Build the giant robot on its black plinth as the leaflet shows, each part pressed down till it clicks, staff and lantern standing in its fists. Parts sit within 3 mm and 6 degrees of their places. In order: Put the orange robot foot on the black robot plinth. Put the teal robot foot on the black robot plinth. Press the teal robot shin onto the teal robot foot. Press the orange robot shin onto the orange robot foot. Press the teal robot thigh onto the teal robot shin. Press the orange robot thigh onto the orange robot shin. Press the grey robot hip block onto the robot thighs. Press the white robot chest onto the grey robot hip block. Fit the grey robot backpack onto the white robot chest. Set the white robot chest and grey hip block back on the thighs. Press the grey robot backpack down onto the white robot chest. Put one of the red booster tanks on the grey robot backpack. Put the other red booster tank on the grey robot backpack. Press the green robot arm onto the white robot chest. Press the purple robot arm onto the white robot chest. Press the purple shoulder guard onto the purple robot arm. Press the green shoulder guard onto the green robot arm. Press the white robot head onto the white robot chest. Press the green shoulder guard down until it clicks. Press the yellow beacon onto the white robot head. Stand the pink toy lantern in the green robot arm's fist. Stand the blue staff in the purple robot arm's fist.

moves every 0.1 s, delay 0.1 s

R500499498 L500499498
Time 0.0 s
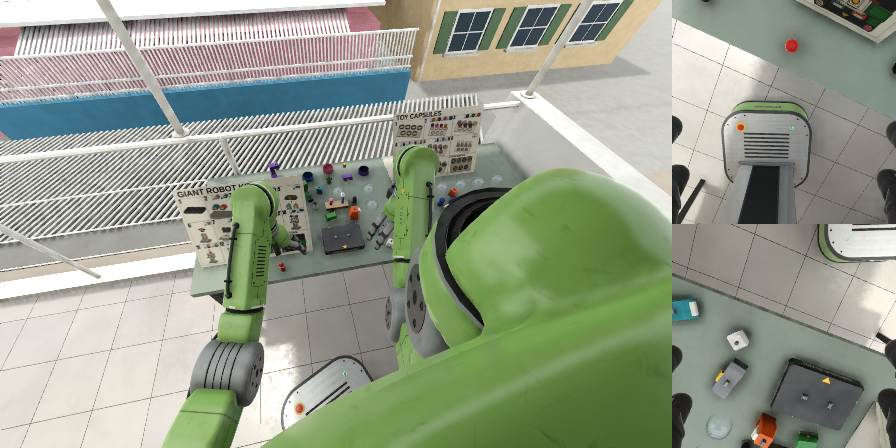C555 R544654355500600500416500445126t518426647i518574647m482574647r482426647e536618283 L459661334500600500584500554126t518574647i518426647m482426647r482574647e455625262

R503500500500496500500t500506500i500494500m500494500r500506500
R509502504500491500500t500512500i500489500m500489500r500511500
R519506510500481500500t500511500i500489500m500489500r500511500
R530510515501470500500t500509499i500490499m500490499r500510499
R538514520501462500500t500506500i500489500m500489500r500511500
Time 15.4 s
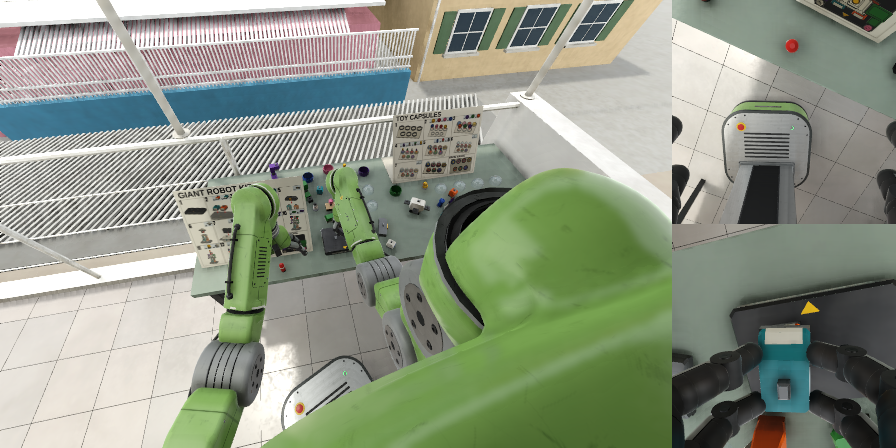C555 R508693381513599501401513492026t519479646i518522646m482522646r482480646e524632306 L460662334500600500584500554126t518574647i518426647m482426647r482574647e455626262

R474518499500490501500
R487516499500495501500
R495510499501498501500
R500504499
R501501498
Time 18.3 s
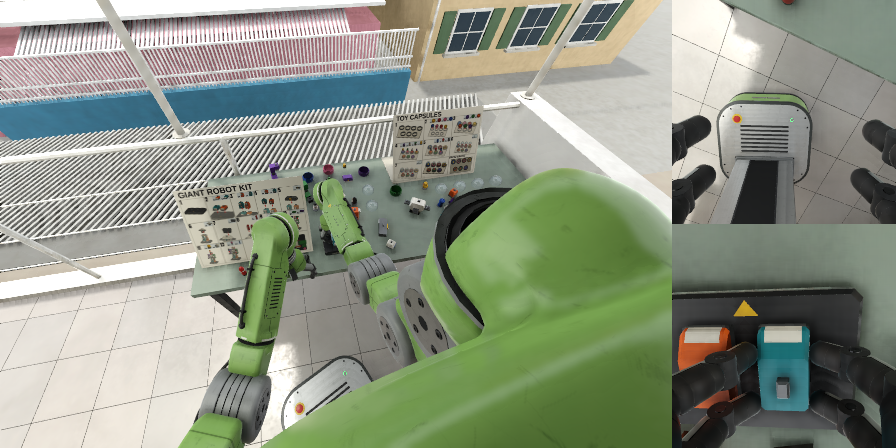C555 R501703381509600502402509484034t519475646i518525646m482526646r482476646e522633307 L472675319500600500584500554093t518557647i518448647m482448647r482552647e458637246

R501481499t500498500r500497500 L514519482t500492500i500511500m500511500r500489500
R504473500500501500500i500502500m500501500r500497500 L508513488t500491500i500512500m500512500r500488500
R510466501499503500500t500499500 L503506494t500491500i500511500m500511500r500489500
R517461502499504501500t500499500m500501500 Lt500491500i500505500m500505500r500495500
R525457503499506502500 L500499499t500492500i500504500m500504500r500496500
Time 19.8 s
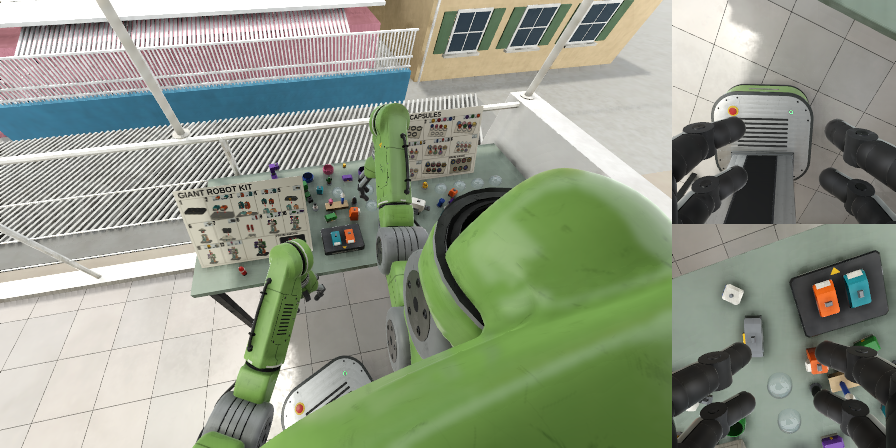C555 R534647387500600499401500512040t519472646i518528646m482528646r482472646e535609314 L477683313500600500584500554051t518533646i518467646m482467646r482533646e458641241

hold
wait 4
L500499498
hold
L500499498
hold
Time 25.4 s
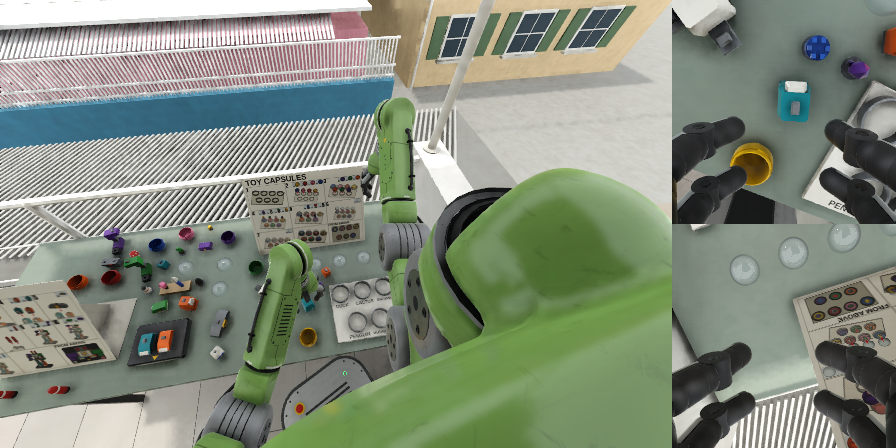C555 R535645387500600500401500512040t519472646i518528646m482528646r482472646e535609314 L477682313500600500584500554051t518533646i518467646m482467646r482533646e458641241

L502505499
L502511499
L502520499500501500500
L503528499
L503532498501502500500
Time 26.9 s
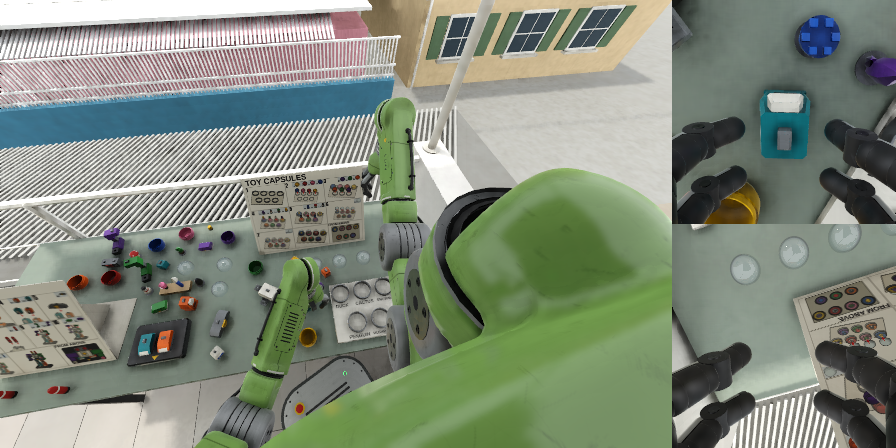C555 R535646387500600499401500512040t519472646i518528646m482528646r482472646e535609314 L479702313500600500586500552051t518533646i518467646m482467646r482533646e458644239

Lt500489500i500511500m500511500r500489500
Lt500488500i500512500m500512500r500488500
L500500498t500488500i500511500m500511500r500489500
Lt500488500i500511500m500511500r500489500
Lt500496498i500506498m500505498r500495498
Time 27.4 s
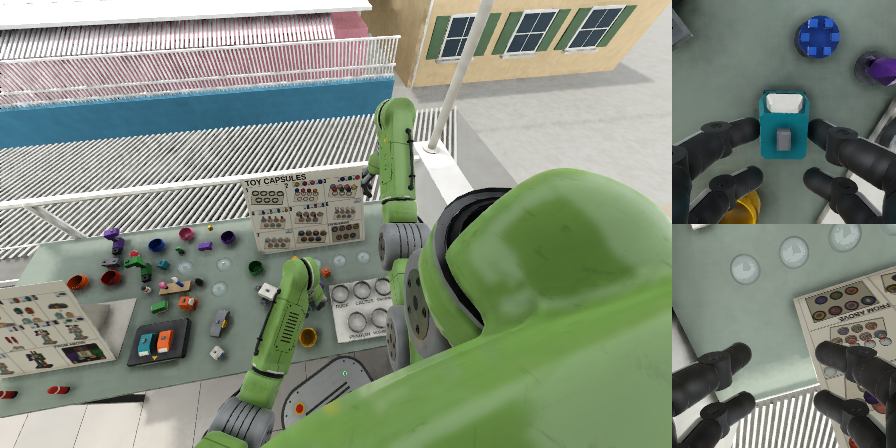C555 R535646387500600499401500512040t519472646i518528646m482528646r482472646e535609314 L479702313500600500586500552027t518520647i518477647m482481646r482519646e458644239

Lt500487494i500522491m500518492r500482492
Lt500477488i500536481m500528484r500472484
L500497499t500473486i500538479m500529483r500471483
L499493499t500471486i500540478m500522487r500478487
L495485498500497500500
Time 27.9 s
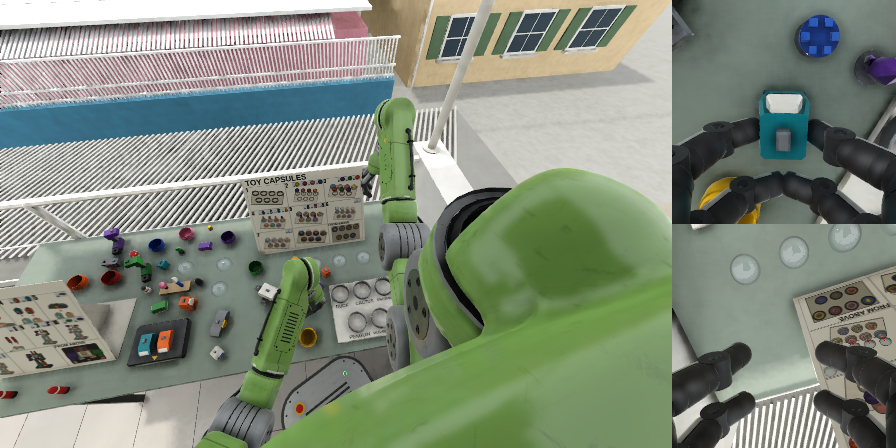C555 R535646387500600499401500512040t519472646i518528646m482528646r482472646e535609314 L479701313500600500586500552024t518519646i518479646m482495640r482505640e458644239

L489477497500493500500
L479470496500487500500
L467466493500479500500
L457468492500473500500
L450473491499469500500
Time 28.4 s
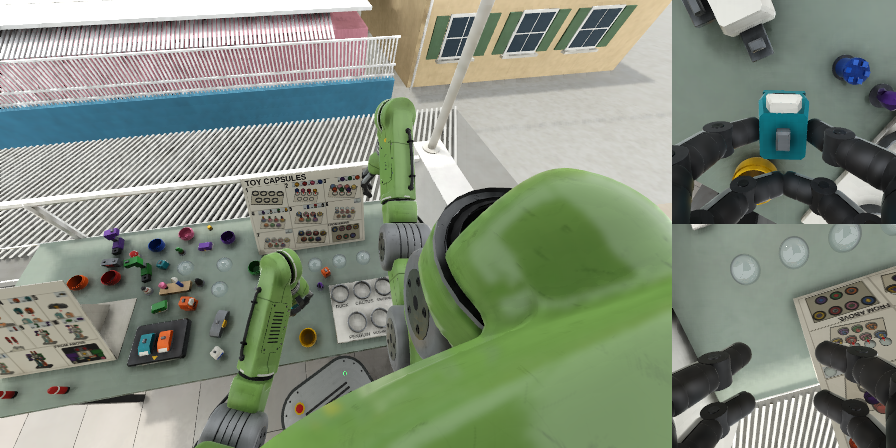C555 R535646387500600499401500512040t519472646i518528646m482528646r482472646e535609314 L465686310500600501566499575024t518519646i518479646m482495640r482505640e455643236

L446482490499465500500
L443490490499463501500
L441497489499462501500
L440500489499462501500
L439501489500461501500
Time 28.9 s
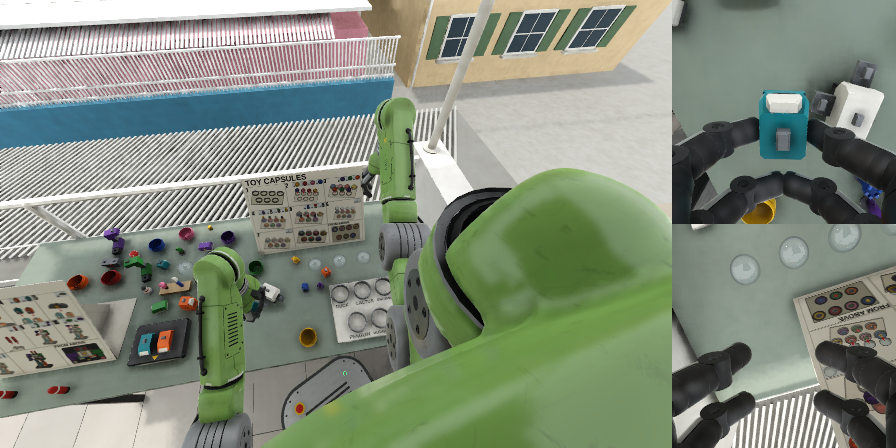C555 R535646387500600499401500512040t519472646i518528646m482528646r482472646e535609314 L435681306501600500504500600024t518519646i518479646m482495640r482505640e449643234

L439502488500461501500
L439503488499461501500
L439502488499461501500
L439502488499462501500
L438502488500462501500
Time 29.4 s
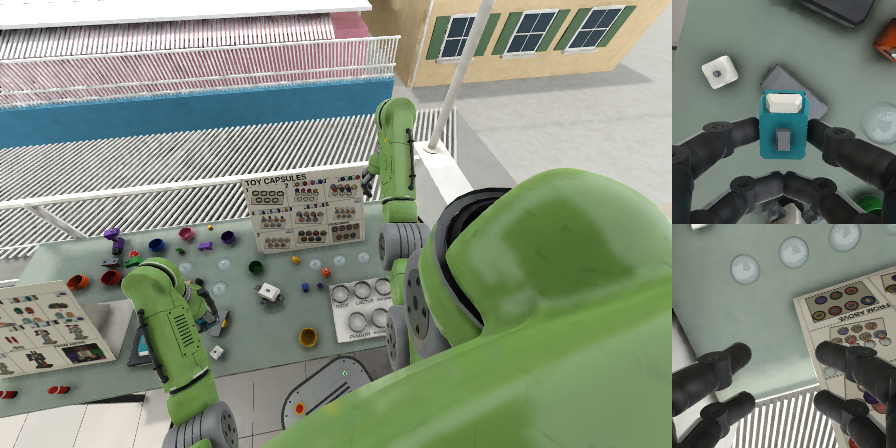C555 R535646387500600500401500512040t519472646i518528646m482528646r482472646e535609314 L403682300502600500437501578024t518519646i518479646m482495640r482505640e441643237

L438502489500461501500
L439501489499461501500
L440502488499461501500
L440503488500462502500
L446504489500465502500
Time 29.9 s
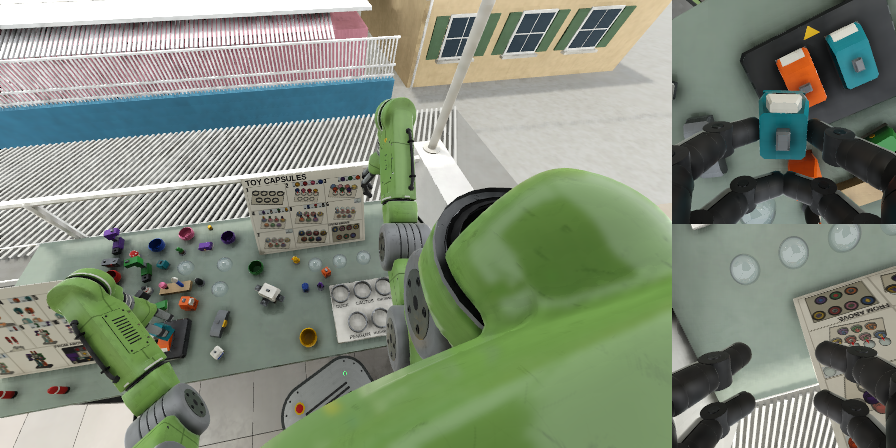C555 R536646387500600500401500512040t519472646i518528646m482528646r482472646e536609314 L371684295501600500401501517024t518519646i518479646m482495640r482505640e425639244

L455506491500471501500
L469507493500480501500
L483507496500488501500
L493505498
L498501499501498501500
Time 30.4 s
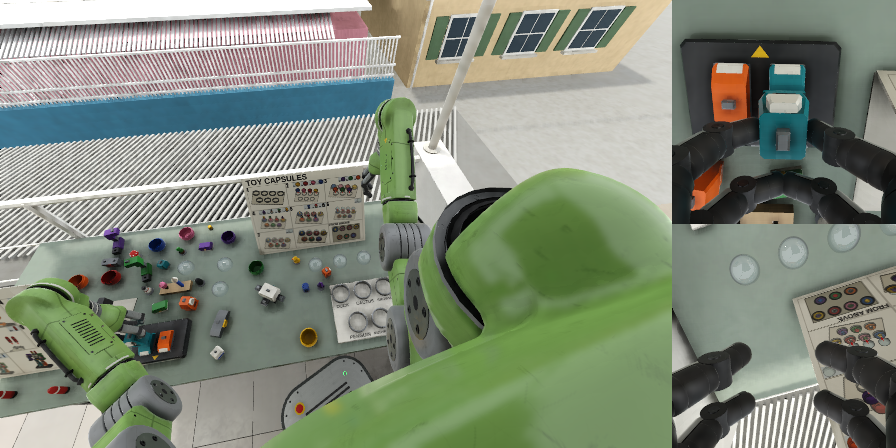C555 R536645387500600500401500512040t519472646i518528646m482528646r482472646e536609314 L356688292501600500401501484024t518519646i518479646m482495640r482505640e416635246

L500499499
L500499499500500501500
hold
hold
L501501499
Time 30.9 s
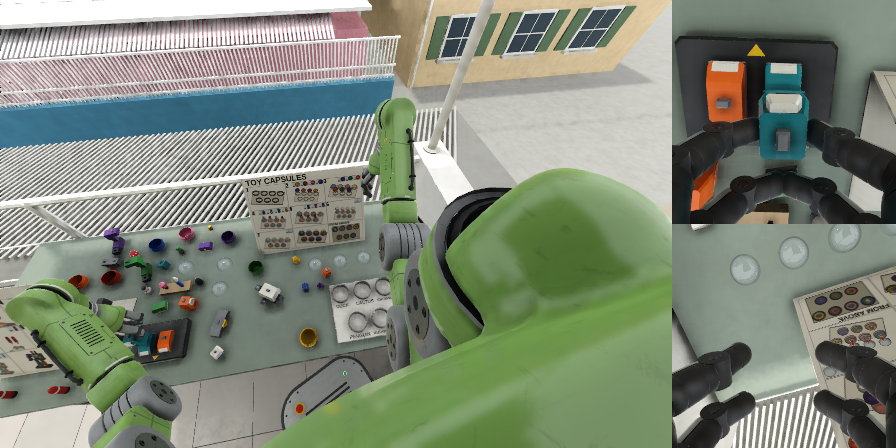C555 R536645387500600500401500512040t519472646i518528646m482528646r482472646e536609314 L356688292500600500401500484024t518519646i518479646m482495640r482505640e416635246

L501504499
L501507499
L500510499
L500509499
L500506499
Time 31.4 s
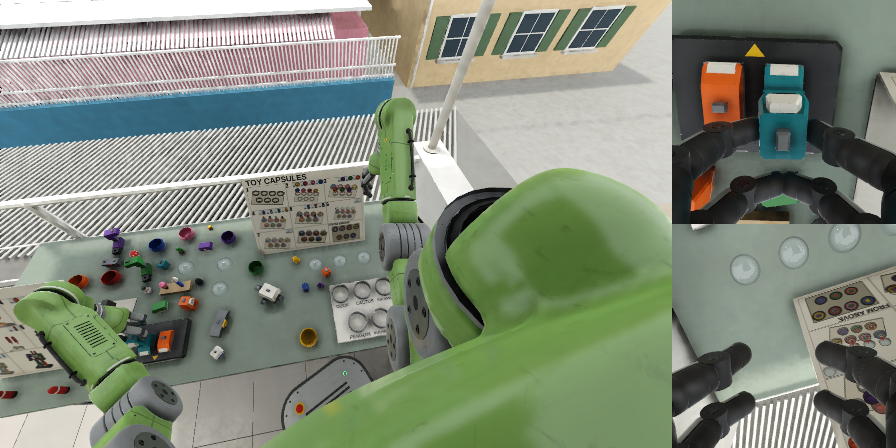C555 R536645387500600500401500512040t519472646i518528646m482528646r482472646e536609314 L355691293500600500401500484024t518519646i518479646m482495640r482505640e417636246

L501506499
L500506499
L500506499
L500507499
hold
L500508499
hold
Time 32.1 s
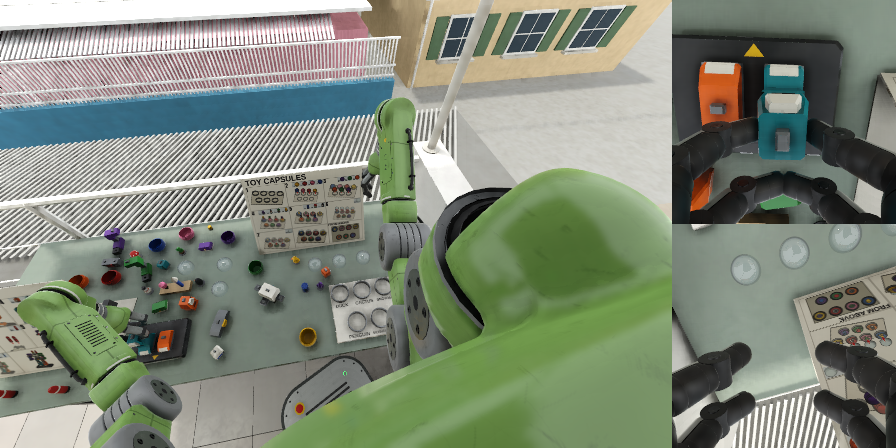C555 R535646387500600500401500512040t519472646i518528646m482528646r482472646e535609315 L355692293500600500401500483024t519519646i518479646m482495640r482505640e415635247

hold
hold
L499501499t500485494i500522492m500511494r500489494
L500501499t499500500i500501500m500501500r500499500
L500501499t500501500i500499500m500499500r500501500
L501499499t500502500m500499500r500501500
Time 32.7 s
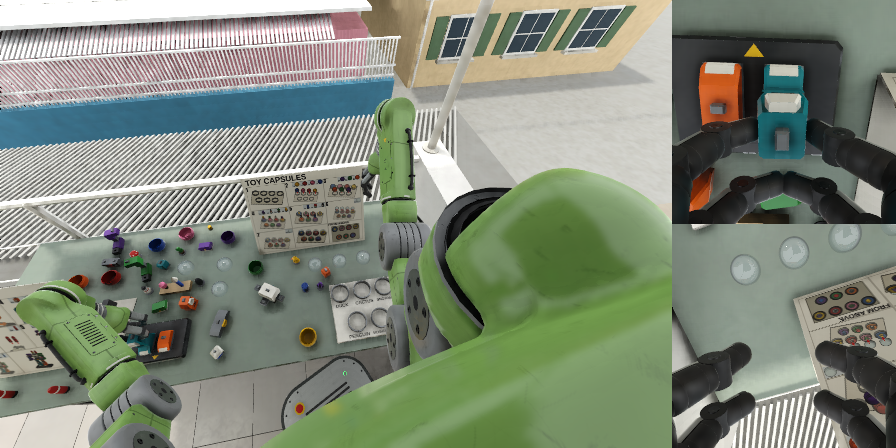C555 R535646387500600499401500512040t519472646i518528646m482528646r482472646e535609315 L355692293500600500401500484027t518519646i518477646m482494641r482506641e416635246

L501497499t500502500i500499500m500499500r500501500
L501496499t500502500i500499500m500498500r500502500
L501494498t500509500i500492500m500485503r500515503
L501490499m500482504r500518504
L502483502i500495500m500483504r500517504
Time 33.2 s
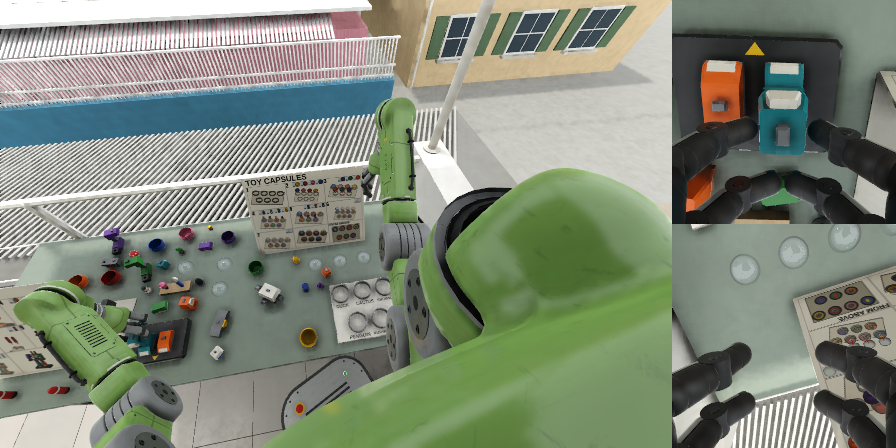C555 R536645387500600500401500512040t519472646i518528646m482528646r482472646e536609314 L356690292500600500401500484039t518527646i518472646m482485643r482515643e417636246

L505478507500501500500i500499500m500489502r500511502
L513480516500503499500i500501500m500494501r500506501
L521485526500505499500t500500501
L528492537500506500500m500498501r500502501
L533498543500507500500
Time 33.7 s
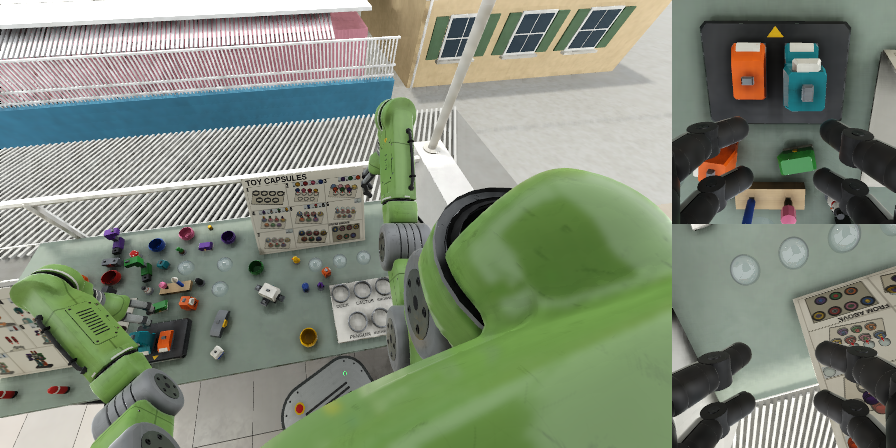C555 R536645387500600500401500512040t519472646i518528646m482528646r482472646e536609314 L362681302500600500401500489045t518530646i518469646m482471646r482529646e419634251

L533502542500507500500
L529502537501506499500
L521501527501505499500
L514501515501503500500
L507500506
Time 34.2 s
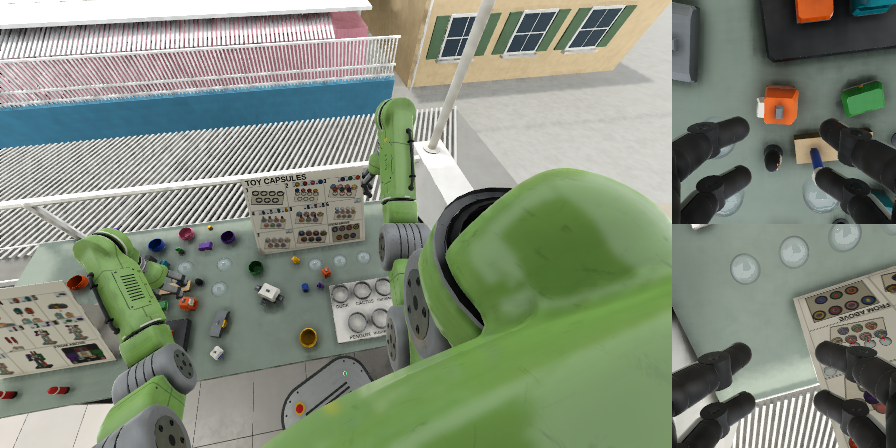C555 R536646386500600499401500512040t519472646i518528646m482528646r482472646e535609314 L377682321501600500400501500045t518530647i518470646m482470647r482530647e422631259

hold
hold
hold
L500505499t500502500i500498500m500498500r500502500
L500511499t500505500i500495500m500495500r500505500
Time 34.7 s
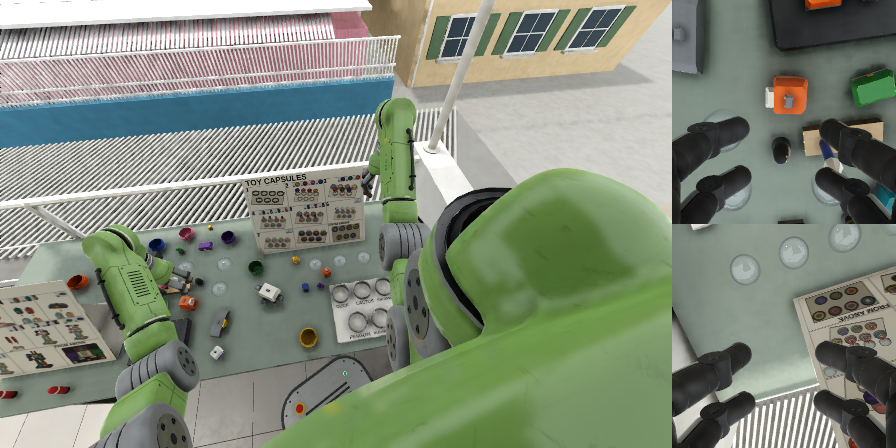C555 R536645387500600500401500512040t519472646i518528646m482528646r482472646e536609314 L378682322500600501400500500045t518530647i518470646m482470647r482530647e423631260

L500520499m500495500r500505500
L500528498
L500532498
L500531498
L500524498
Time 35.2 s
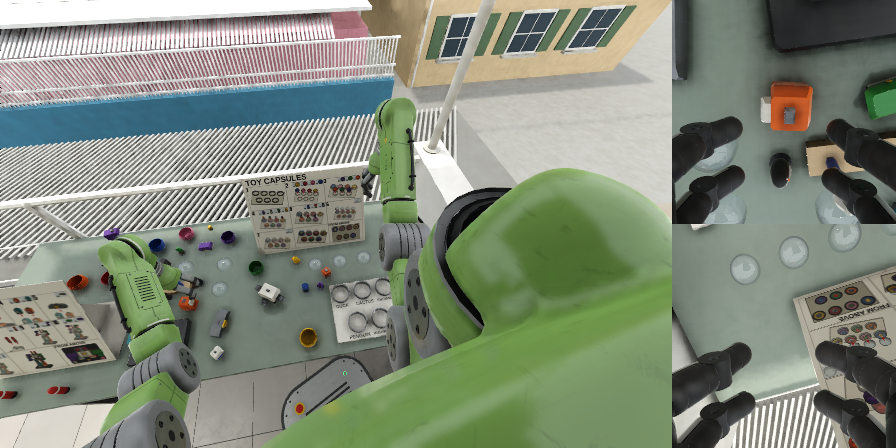C555 R536645387500600500401500512040t519472646i518528646m482528646r482472646e536609314 L378696322501600500400501500054t518535647i518465646m482465647r482535647e423632259

L500515499
L500506499
hold
hold
Lt500497500i500503500m500503500r500497500
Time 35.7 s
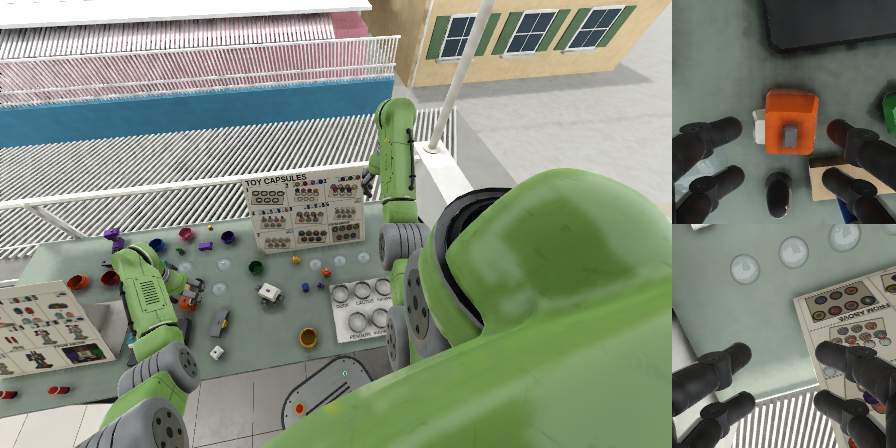C555 R536646386500600500401500512040t519472646i518528646m482528646r482472646e536609314 L378702322501600500400501500054t518535647i518465646m482465647r482535647e423632259

Lt500491500i500508500m500508500r500492500
L500500499t500487500i500512500m500512500r500488500
Lt500487500i500512500m500512500r500488500
Lt500488500i500512500m500512500r500488500
Lt500494498i500508498m500506498r500494498
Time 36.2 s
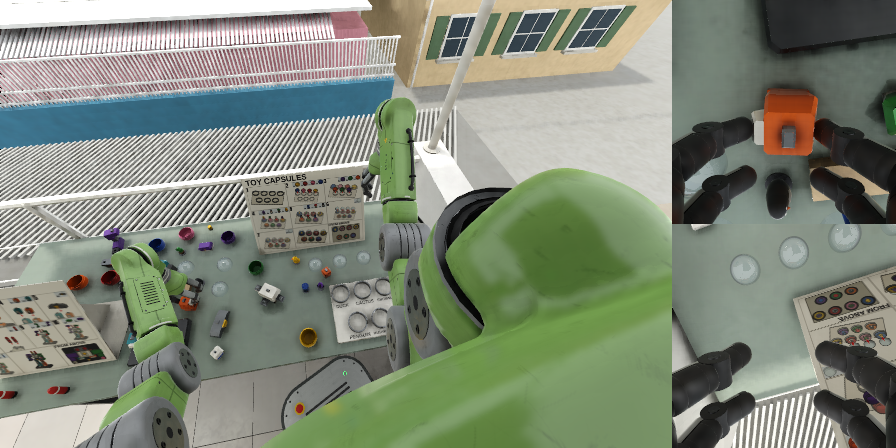C555 R536646387500600500401500512040t519472646i518528646m482528646r482472646e536609314 L378702322500600501400500500036t518525648i518472647m482477647r482523647e423632259

Lt500484493i500525491m500518492r500482492
Lt500474487i500539481m500529484r500471484
L500499498t500470486i500542479m500529484r500471484
L500495498500501500500t500468485i500544478m500520489r500480489
L500490497500502500500t500469486
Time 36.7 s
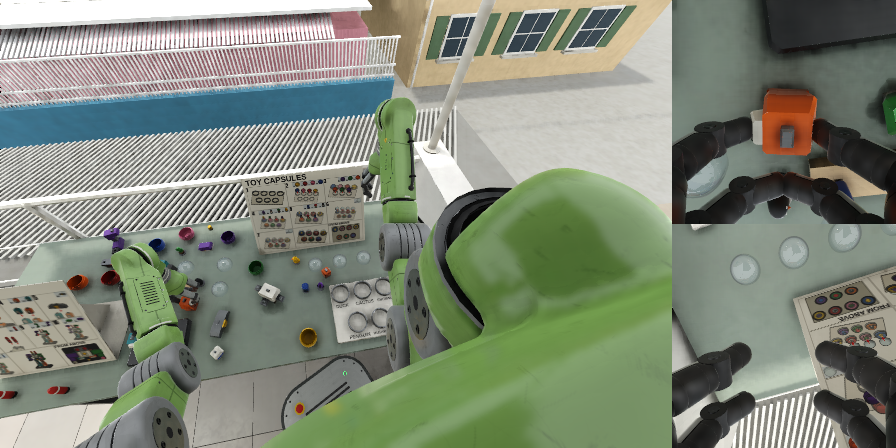C555 R536646387500600499401500512040t519472646i518528646m482528646r482472646e536609314 L378701322501600500400501500033t518523647i518474647m482495639r482505639e423632259

L499481493500508500500
L499474486500516500500
L498471476500529500500
L498470467500540500500
L497472461499547500500
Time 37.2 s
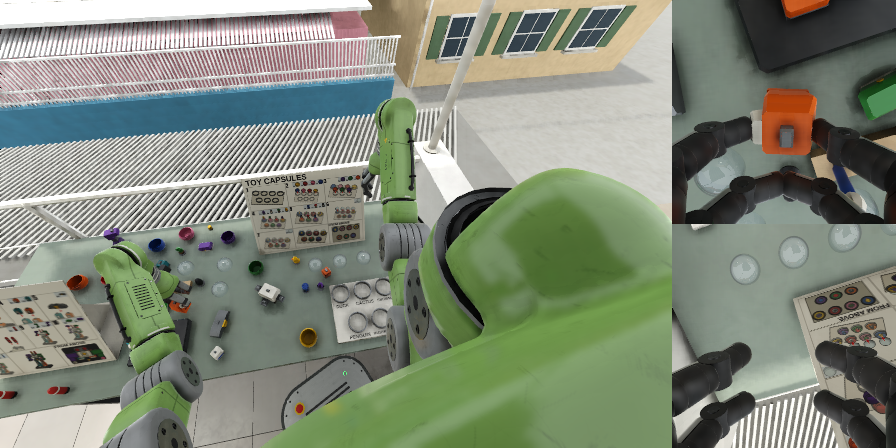C555 R536646386500600499401500512040t519472646i518528646m482528646r482472646e536609314 L377690314500600501406500533033t518523647i518474647m482495640r482505640e425636252

L497476459499550499500
L496483460499550499500
L496491463499546500500
L497504470498537500500
L498514478498527500500
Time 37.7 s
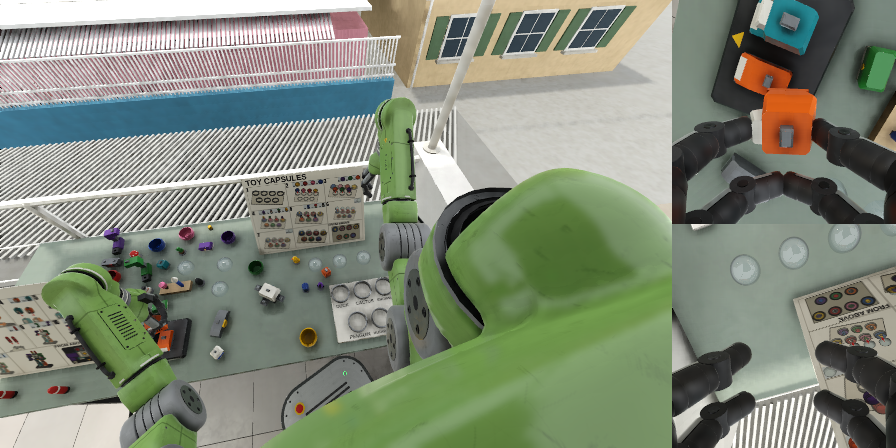C555 R536645387500600499401500512040t519472646i518528646m482528646r482472646e536609314 L375681295500600500465500594033t518522647i518474647m482495640r482505640e428638242

L499516488499516500500
L500512494500507500500
L500507497
hold
hold
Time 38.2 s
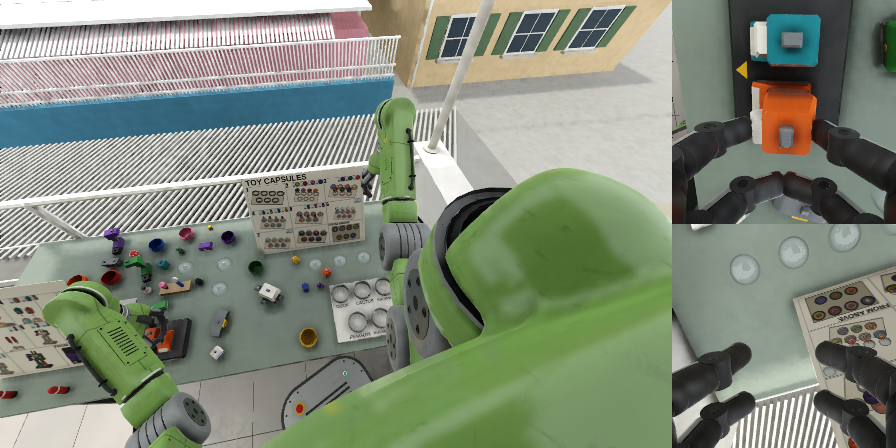C555 R536646387500600500401500512040t519472646i518528646m482528646r482472646e536609314 L375687290501600499485501599033t518522647i518474647m482495640r482505640e430640239

L501499499
hold
hold
L500501499
L500504500499500499500
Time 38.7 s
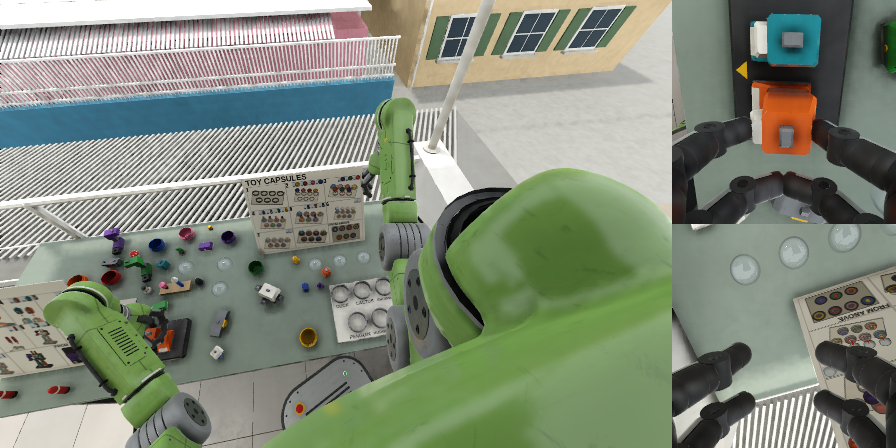C555 R536645387500600500401500512040t519472646i518528646m482528646r482472646e536609314 L375687290501600499484501599033t518522647i518474647m482495640r482505640e430640239

L500506500498500499500
L500509500
L500509500
L501508499
L501507498
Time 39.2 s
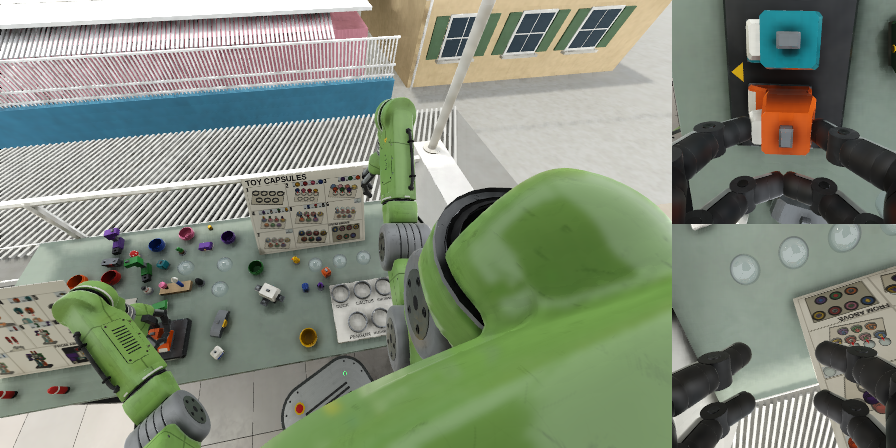C555 R535645387500600500401500512040t519472646i518528646m482528646r482472646e535609314 L374691291501600497484503599033t518522647i518473647m482495640r482505640e429640240

L501507498
L501508498
hold
L501508498
hold
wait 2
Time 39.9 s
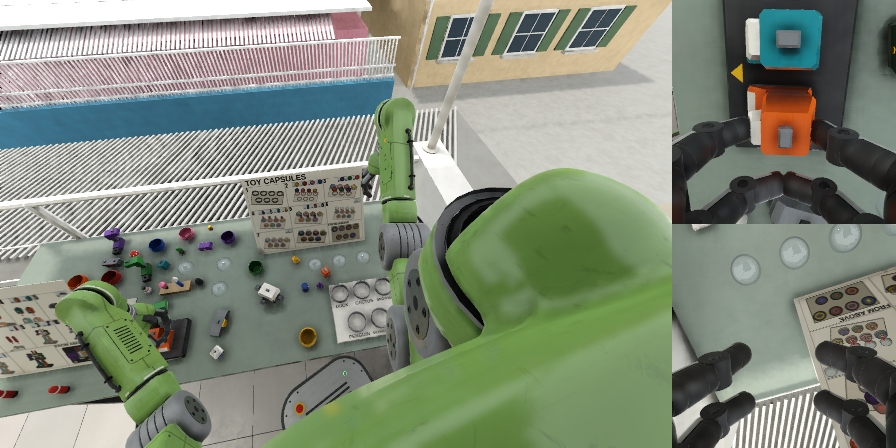C555 R535646387500600500401500512040t519472646i518528646m482528646r482472646e535609315 L374691291500600497484503599033t518522646i518473647m482495640r482505640e429640241

R491499496 L501506498t500484494i500524492m500510495r500490495
R482499493e494497493 L501503498t500501500i500501500m500501500r500499500e500501499
R470500487e490494487 L500501498i500499500m500499500r500501500e499500500
R459500481e487494482 L500499498t500502500m500499500r500501500e499501500
R452502475e485500480 L501498497t500502500i500499500m500499500r500501500e499500500
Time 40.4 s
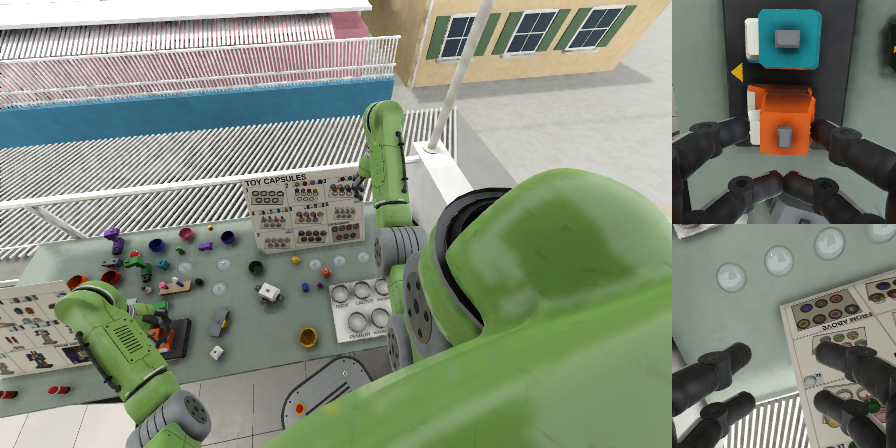C555 R524646382500600500401500512040t519472646i518528646m482528646r482472646e531607309 L375691291501600497484503599038t518524647i518470647m482493641r482507641e429641240

R449504471 L501497497t500503500i500499500m500498500r500502500e499499500
R449507468 L501494498t500508500i500493500m500484503r500516503e499498501
R451510465 L500489500t500512500i500491500m500478505r500522505e498497502
R453513463 L500483502501496500500t500508500i500494500m500479505r500521505e495495504
R455515461 L500479504501490499500t500502500i500499500m500486503r500514503e492493507
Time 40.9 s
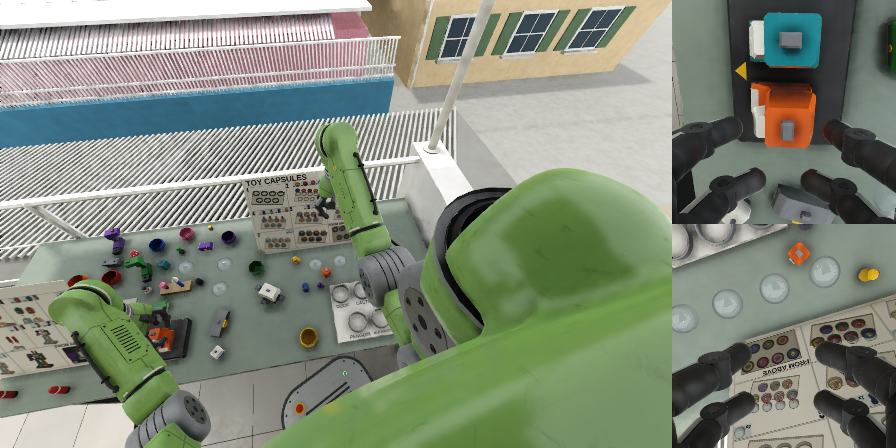C555 R496651365501600500401501512040t519472646i518528646m482528646r482472646e525613298 L375687291501600498482502598057t518536647i518463647m482474646r482527646e429640241

R458517459 L498480510501479498500i500502500
R460519458e497512480 L496484516501467497500m500496500r500504500
R463521456e499509479 L496490520502457496500e491496509
R466522455e500513481 L495495523504450496500e494496506
R471521457 L495498525505447496500
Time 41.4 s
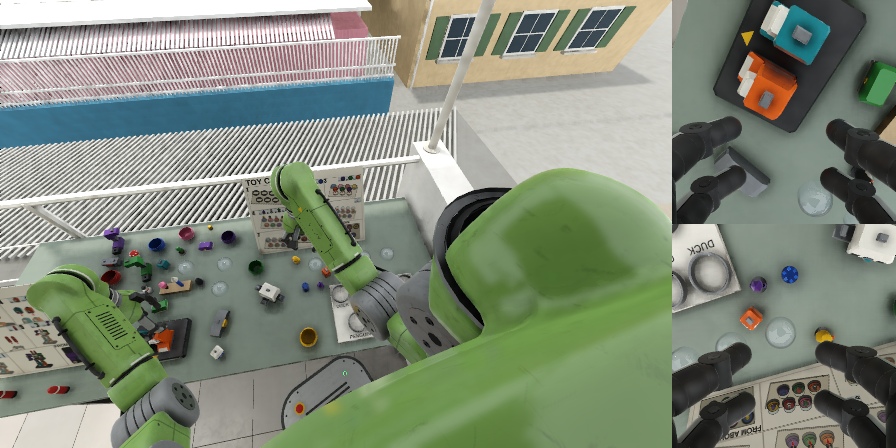C555 R475661342501600500401501513040t519472646i518528646m482528646r482472646e524619286 L373679300506600504426502567054t518534647i518465647m482466646r482534647e424636246

R477520462 L496500525505447497500
R483515472 L496501525506447499500
R490509482 L496500526506446501500
R496504491 L497500526506446502500
L498500526506446503500
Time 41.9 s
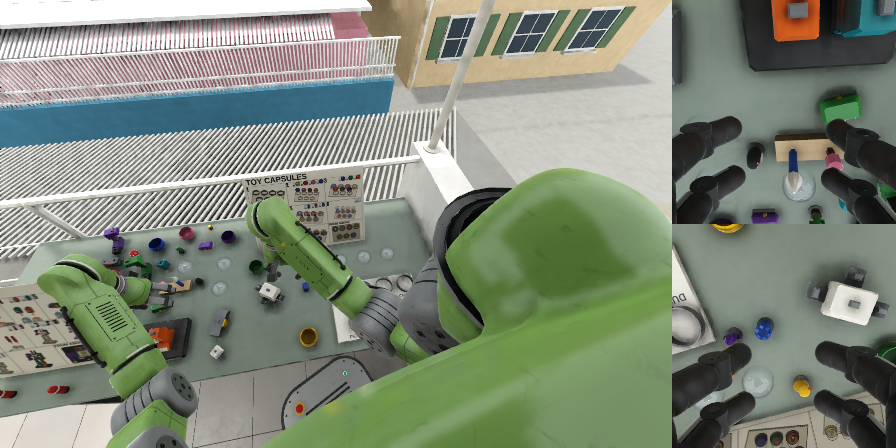C555 R466668329500600500401500513040t519472646i518528646m482528646r482472646e524625282 L370680315496599517404501473054t518534647i518465647m482466646r482534646e424636250

L498501526505446504500
L497501526505446505500
L497501525504450505500
L497500522503456504500
L498500515502468504500
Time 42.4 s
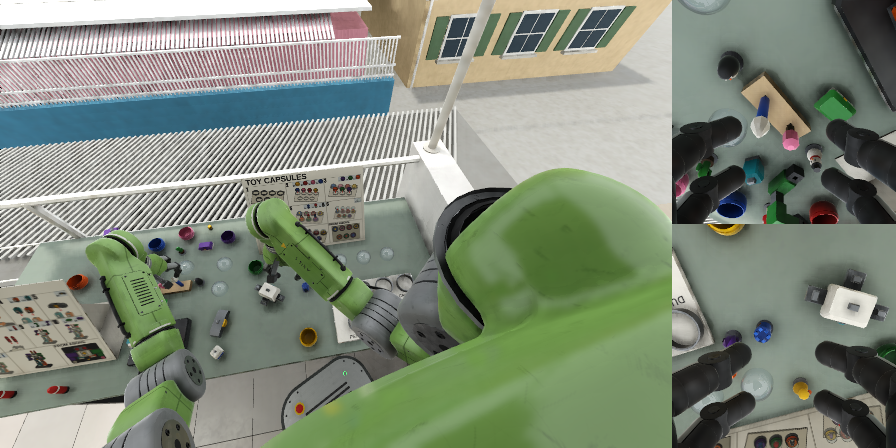C555 R466668329500600500401500512040t519472646i518528646m482528646r482472646e524625282 L367681328475596509465500406054t518534647i518465647m482466646r482534646e425633259

L499499509501480503500
L501499504500490501500
L501499500
hold
hold
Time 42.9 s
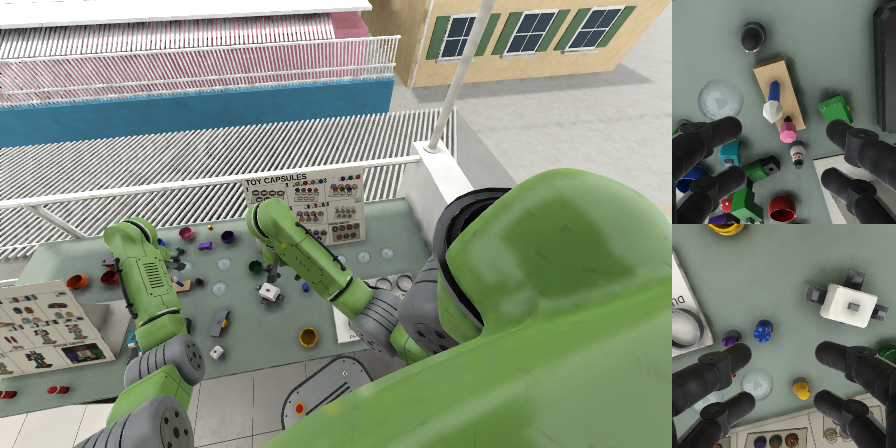C555 R466668329500600500401500512040t519472646i518528646m482528646r482472646e524625282 L367681331472596504483500401054t518534647i518465647m482466646r482534646e425631263

hold
hold
R501500500 L501499500
R502500500
hold
hold
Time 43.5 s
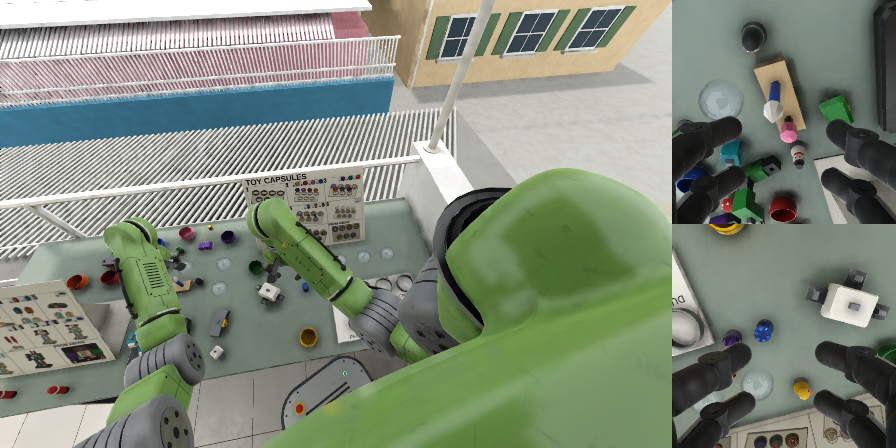C555 R467668329500600499401500512040t519472646i518528646m482528646r482472646e524625282 L367681331472596504483500401054t518534647i518465647m482466646r482534646e425631263

hold
B503501500
B511503500
B522507501
L498502502500500500500 B532511501
B540513501
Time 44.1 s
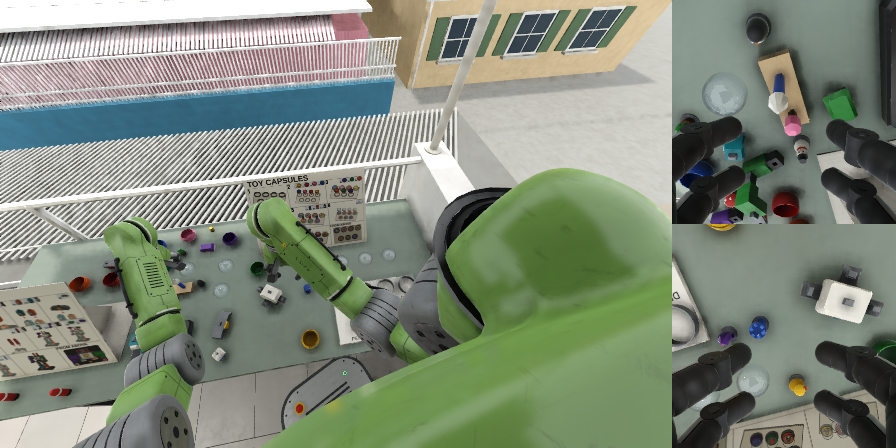C555 R465667330499600500401499512040t519472646i518528646m482528646r482472646e520625285 L365680332471596505483500401054t518534647i518465647m482466646r482534646e421630266

B545514501
B546514501
B543514500
B536512500
B527509501
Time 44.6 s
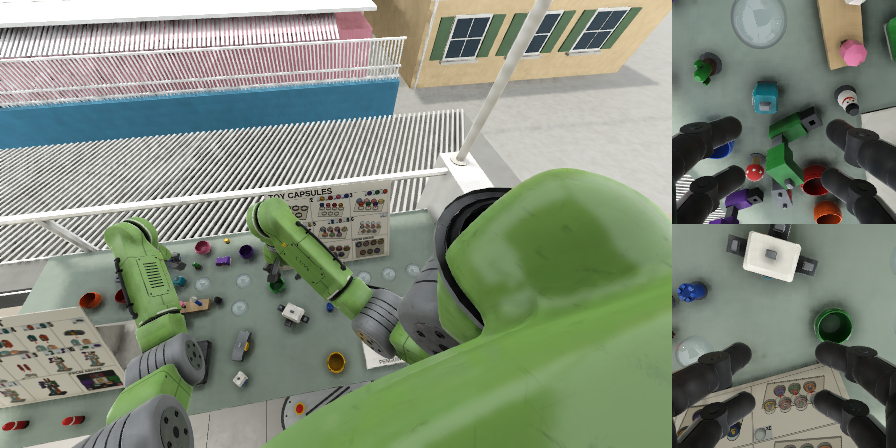C555 R467668329500600499401500512040t519472646i518528646m482528646r482472646e524625281 L367681330472596504483499401054t518534647i518465647m482466646r482534646e425631262

L504495496 B517505501
hold
hold
hold
R501500500
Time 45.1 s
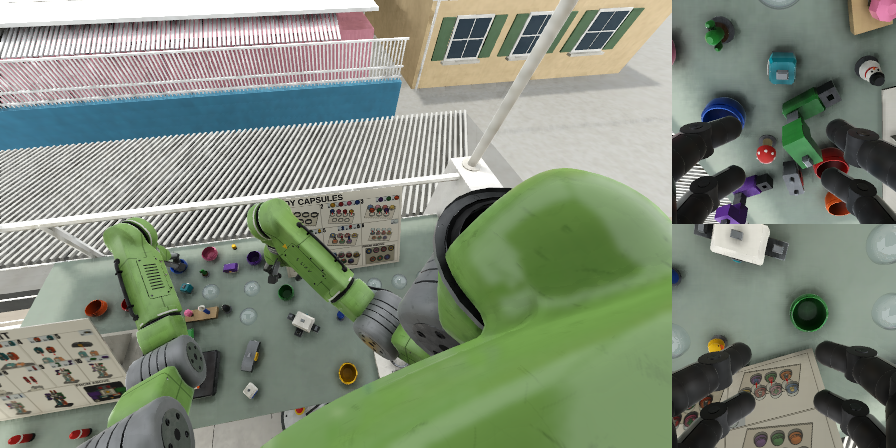C555 R467668329500600500401500512040t519472646i518528646m482528646r482472646e525625281 L367680331471596505483500401054t518534647i518465647m482466646r482534646e426631262

hold
hold
hold
hold
hold
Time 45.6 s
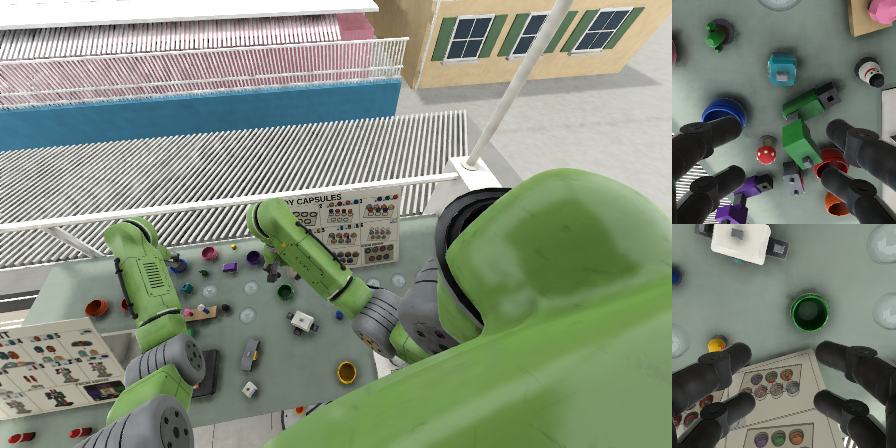C555 R467668329500600499401500512040t519472646i518528646m482528646r482472646e525625281 L367681331472596504483500401054t518534647i518465647m482466646r482534646e426631263

L502506499t500499500i500502500m500501500r500499500
L501517500t500495500i500505500m500505500r500495500
L500531502i500505500
L499540502t500495500i500506500m500505500r500495500
L499542501t500497499i500505498m500504499r500496499
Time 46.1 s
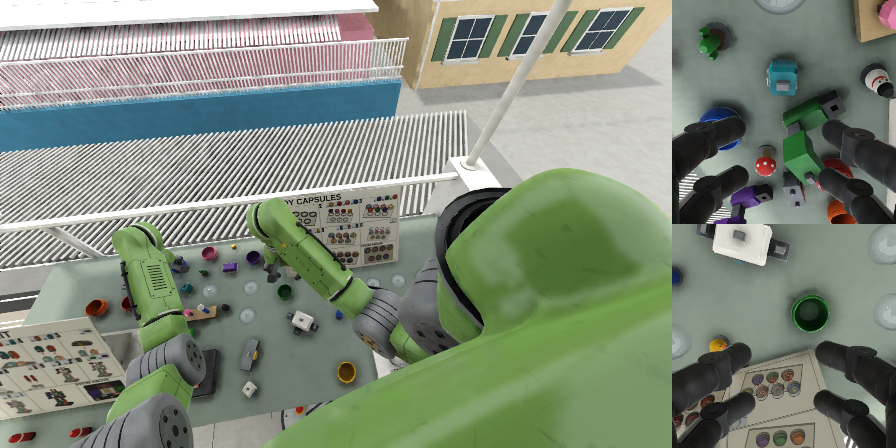C555 R466668329500600500401500512040t519472646i518528646m482528646r482472646e524625282 L366691332472596504483499401046t518530647i518469647m482470647r482530647e425631264

L500538500t500488497i500518495m500517496r500483496
L502527499501500500500t500497499i500505499m500504499r500496499
L502516498t500491498i500513497m500512497r500488497
L501507499t500505502i500492503m500493502r500507502
Lt500506502i500491502m500493502r500507502
